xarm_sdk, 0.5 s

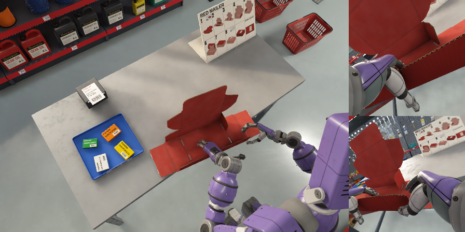R 392 -144 45, 26 81 -53, 96 -28 6, 52, tips 15 13 124, 21 80 125, 4 80 125, -12 81 122. L 437 58 9, 10 0 -100, -99 5 -10, 96, tips 15 13 123, 21 -106 124, 4 -111 125, -13 -107 122. Base. Camera 266 486 1235, 32 -29 -90, -58 -81 6
right.set_servo_cartesian([391.6, -144.3, 45.1, 174.0, -57.9, 79.1])
right.set_gripper_position(459)
right.move_thumb(15.5, 13.4, 124.3)
right.move_index(21.1, 80.0, 125.2)
right.move_middle(4.4, 80.4, 125.4)
right.move_ring(-12.4, 80.7, 121.9)
left.set_servo_cartesian([437.4, 58.2, 9.4, -174.3, 0.3, -92.8])
left.set_gripper_position(850)
left.move_thumb(14.9, 12.9, 122.7)
left.move_index(21.2, -105.8, 124.2)
left.move_middle(4.3, -110.6, 124.7)
left.move_ring(-12.5, -106.9, 121.9)
base.move(0.0, 0.0, 0.0)

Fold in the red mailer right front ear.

right.set_servo_cartesian([392.2, -144.6, 44.6, 174.1, -57.8, 79.0])
right.set_gripper_position(460)
right.move_thumb(15.6, 13.3, 124.3)
right.move_index(21.2, 79.8, 125.1)
right.move_middle(4.4, 80.5, 125.4)
right.move_ring(-12.4, 80.9, 121.9)
left.set_servo_cartesian([428.6, 59.2, -1.6, -177.2, 0.1, -93.1])
left.set_gripper_position(816)
left.move_thumb(15.0, 12.8, 122.8)
left.move_index(21.2, -106.1, 124.3)
left.move_middle(4.8, -90.9, 126.8)
left.move_ring(-12.5, -106.8, 121.9)
base.move(-0.2, -0.1, 0.0)
